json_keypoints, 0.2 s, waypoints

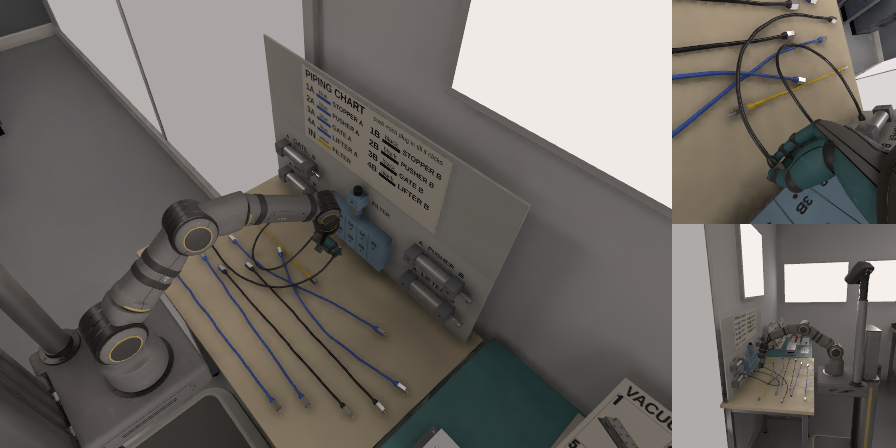R 602 -44 73, 35 -43 -83, -11 86 -49, 9, tips 12 28 104, 18 49 105, 3 48 106. Base. Camera 106 -616 1058, 43 49 -75, 76 -65 1
{"arm": {"points": [560.8, 7.5, 173.6, 603.9, -56.4, 80.5, 600.7, -31.6, 66.5], "thumb": [12.3, 27.7, 104.3], "index": [17.6, 49.3, 105.2], "middle": [2.8, 48.5, 105.5]}, "base": [0.0, 0.0, 0.000]}

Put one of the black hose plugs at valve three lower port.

{"arm": {"points": [580.4, 10.2, 165.2, 624.6, -49.6, 70.5, 622.1, -32.4, 60.5], "thumb": [13.3, 41.7, 100.3], "index": [16.7, 41.7, 102.3], "middle": [3.8, 40.5, 101.5]}, "base": [0.9, -0.8, 0.000]}
